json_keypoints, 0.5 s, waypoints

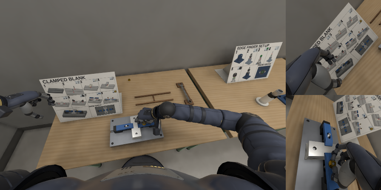R 356 -12 80, -4 -2 -100, 37 93 -3, 2, tips 10 34 107, 25 60 108, 6 44 74, -9 41 67, -20 40 61. L 351 430 273, 0 0 -100, -98 18 0, 49, tips 15 -15 124, 24 -78 125, 6 -79 125, -10 -40 66, -21 -39 60. Base. Camera 124 -1 680, 59 -1 -80, -1 -100 0
{"right": {"points": [360.5, -9.9, 199.8, 351.7, -22.1, 80.2, 359.9, -1.3, 79.6], "thumb": [9.5, 34.4, 106.6], "index": [24.5, 59.8, 108.4], "middle": [6.3, 43.9, 74.2], "ring": [-9.3, 41.0, 67.4], "little": [-20.4, 39.7, 60.8]}, "left": {"points": [351.0, 430.1, 392.5, 317.3, 435.7, 272.4, 385.1, 423.6, 272.6], "thumb": [14.9, -14.5, 124.4], "index": [23.5, -78.2, 125.4], "middle": [6.4, -78.6, 125.1], "ring": [-9.7, -40.4, 66.1], "little": [-21.4, -38.8, 59.5]}, "base": [0.0, 0.0, 0.000]}

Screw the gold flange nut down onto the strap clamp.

{"right": {"points": [359.0, -11.5, 200.2, 351.2, -22.4, 80.5, 359.2, -2.3, 80.1], "thumb": [19.2, 31.8, 105.6], "index": [18.1, 61.8, 107.7], "middle": [6.3, 44.3, 73.5], "ring": [-9.3, 41.0, 67.5], "little": [-21.0, 39.8, 59.9]}, "left": {"points": [350.5, 429.9, 392.6, 316.6, 435.6, 272.5, 384.6, 423.3, 272.7], "thumb": [15.0, -14.6, 124.4], "index": [23.4, -78.1, 125.3], "middle": [6.4, -78.4, 125.0], "ring": [-9.7, -40.6, 65.6], "little": [-21.2, -38.6, 59.7]}, "base": [0.0, 0.0, -0.001]}
